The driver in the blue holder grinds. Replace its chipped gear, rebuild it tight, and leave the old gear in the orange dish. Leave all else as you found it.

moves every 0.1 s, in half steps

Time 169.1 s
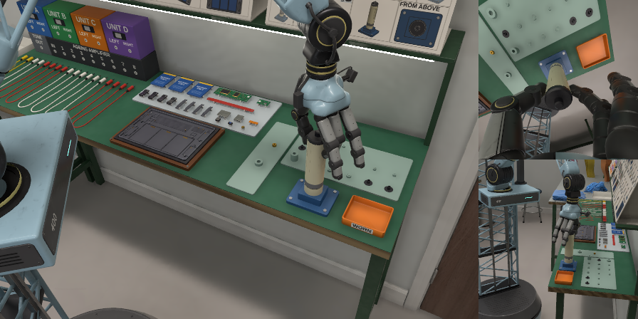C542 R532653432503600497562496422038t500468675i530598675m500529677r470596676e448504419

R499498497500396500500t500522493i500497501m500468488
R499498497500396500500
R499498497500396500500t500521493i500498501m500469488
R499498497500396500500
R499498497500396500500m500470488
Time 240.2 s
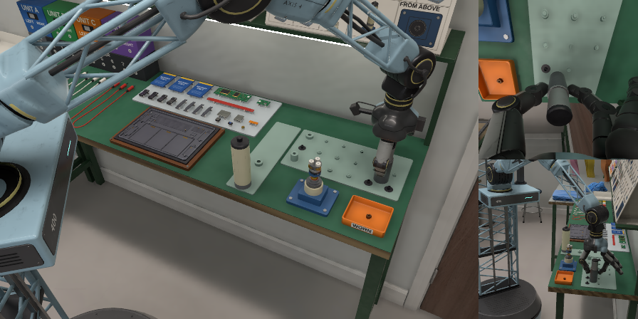C542 R578680446502600503549496587034t500469676i530623658m500527678r470623658e491547401

R500498500t500524491i500493506m500465485r500493506
R500488500t500525490i500492506m500464483r500492506
R500472500500498500500t500527490i500492506m500463483r500492506
R493446497500494500500i500492506r500492506
R479424492500486500500t500526490i500492505r500492505
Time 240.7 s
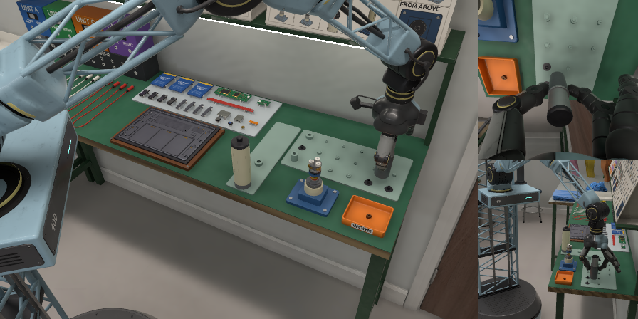C542 R577674446502600503547496588031t500471675i530612667m500526677r470611668e489544400

R456410486500472500500i500492505r500492505
R433408479500458500500i500492505m500462483r500492505e457410450
R414416474499446502500i500492505r500492505
R404424470499440502500i500493504r500492504
R396432469501434503500
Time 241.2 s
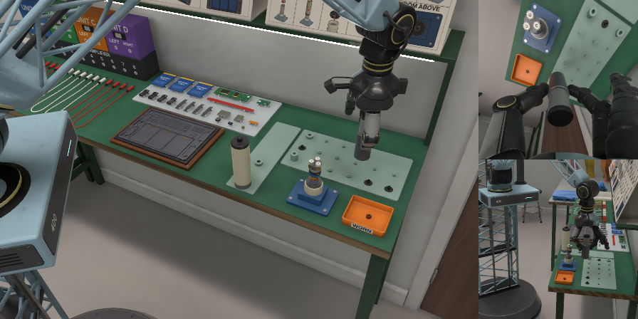C542 R559654440502600504507496600031t500471675i530600674m500526677r470599675e478522389

R394440469501432503500
R395452467499432502500i500498501m500463483r500497501
R401466467499438502500
R418484473499448504500
R439500479499460504500
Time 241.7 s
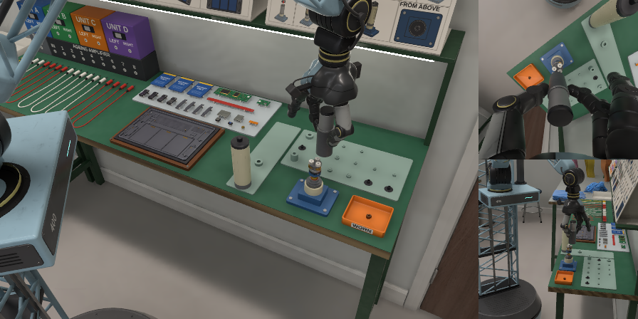C542 R535645433499600504456496590031t500472675i530598675m500526677r470595676e463505376

R466514489499476504500
R484518496499490502500
R496514499
R500508500
hold
